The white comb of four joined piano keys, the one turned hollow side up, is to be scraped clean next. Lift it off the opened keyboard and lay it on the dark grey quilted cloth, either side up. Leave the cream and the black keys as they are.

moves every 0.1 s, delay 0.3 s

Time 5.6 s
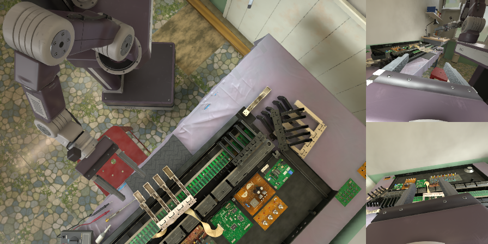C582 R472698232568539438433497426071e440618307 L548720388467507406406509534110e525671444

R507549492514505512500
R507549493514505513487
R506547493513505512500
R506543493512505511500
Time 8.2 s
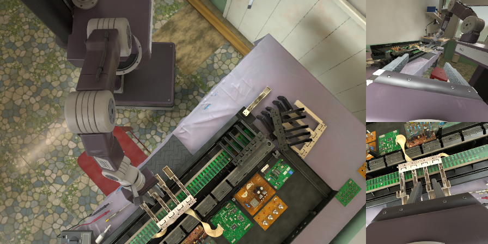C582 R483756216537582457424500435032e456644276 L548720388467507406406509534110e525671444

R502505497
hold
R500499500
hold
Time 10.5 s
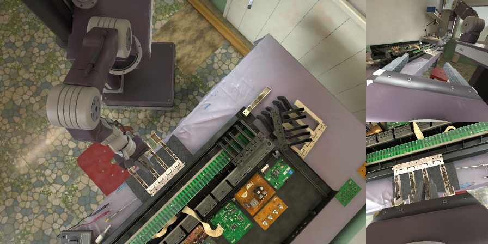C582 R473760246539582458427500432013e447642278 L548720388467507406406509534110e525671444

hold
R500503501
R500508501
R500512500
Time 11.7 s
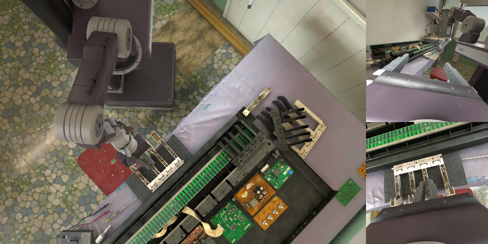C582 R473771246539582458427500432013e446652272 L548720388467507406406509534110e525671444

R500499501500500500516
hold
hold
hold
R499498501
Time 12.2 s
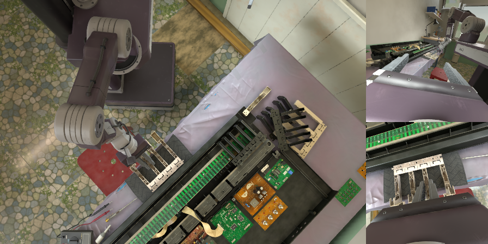C582 R473771246539582458427500432013e447652272 L548720388467507406406509534110e525671444

R498493503
R496485504
R494473506
R493463508500499500540
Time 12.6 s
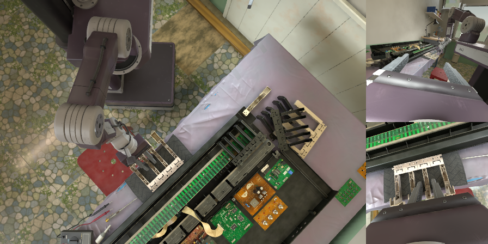C582 R473770247539582458427500432029e446651273 L548720388467507406406509534110e525671444

R493457508500499500540
R494456508500500500540
R495464506500500500540
R497475504500500499540
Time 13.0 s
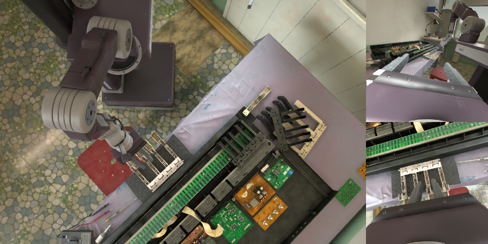C582 R470756249539582458427500431059e445637282 L548720388466507406406509534110e525671444

R498488502500500499512
R499496501
hold
hold
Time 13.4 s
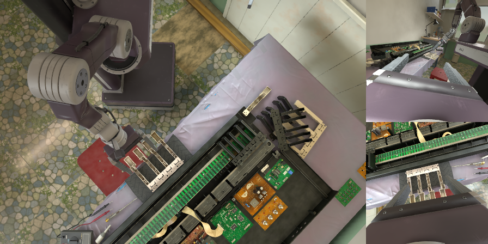C582 R469745251539582458427500432110e445627291 L548720388467507406406509534110e525671444

hold
hold
hold
hold
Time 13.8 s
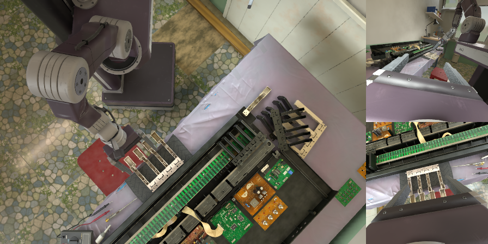C582 R469745251539582458427500432110e444627292 L548720388467507406406509534110e525671444

hold
hold
hold
hold
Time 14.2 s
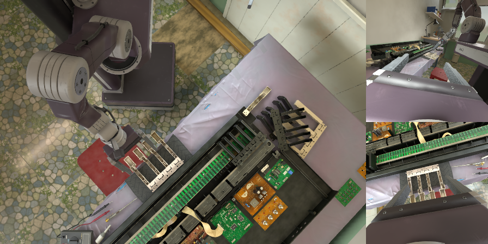C582 R469745251539582458427500432110e444627292 L548720388467507406406509534110e525671444

done
